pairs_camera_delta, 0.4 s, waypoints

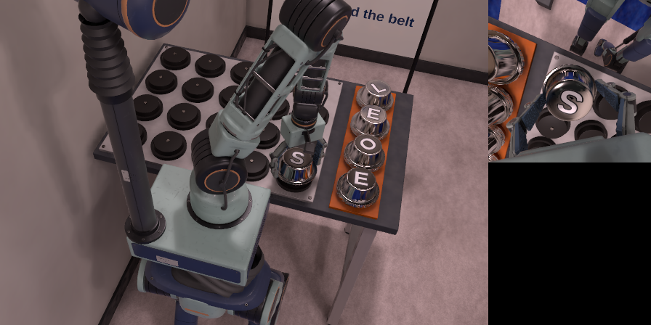R 142 10 1389, -3 64 77, -93 27 -25, 115. Base. Camera 1127, 3 -64 -77

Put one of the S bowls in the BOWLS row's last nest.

position x=-1 y=+4 z=+8 rotation rx=+0.0 ry=+0.1 rz=-0.1 grip=-7 | base forward=+0 left=+0 turn_left=+0.0
